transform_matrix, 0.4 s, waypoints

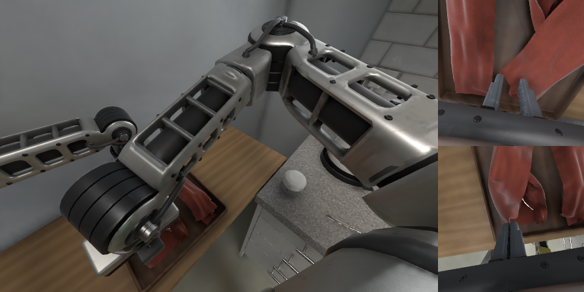R 255 63 105, 20 16 -97, 39 -92 -7, 2. L 441 70 40, 5 4 -100, -40 92 2, 26. Base. Head -22 45. Camera 115 -31 449, 66 -27 -71, -37 -93 0
right matrix: 0.897 0.393 0.201 0.255 0.367 -0.917 0.157 0.063 0.246 -0.067 -0.967 0.105; gripper: 0.002
left matrix: -0.916 -0.398 0.046 0.441 -0.396 0.917 0.037 0.070 -0.057 0.015 -0.998 0.040; gripper: 0.026
base: 0.000 0.000 0.000
head: -0.384 0.785

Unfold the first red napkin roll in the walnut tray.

right gripper: 0.000
left matrix: -0.917 -0.398 0.026 0.438 -0.398 0.917 0.019 0.067 -0.031 0.007 -0.999 0.028
head: -0.383 0.785
